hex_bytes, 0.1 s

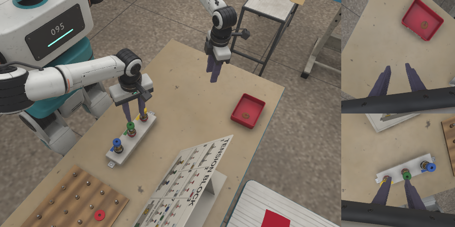R -99 800 537, 0 100 0, -87 0 -49, 40. L 187 786 725, 0 100 0, 21 0 -98, 44. Base. Camera 915, 3 83 56, 100 -3 0

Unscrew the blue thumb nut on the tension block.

8388477FC8088048EAB08800800800800800800A83800800800
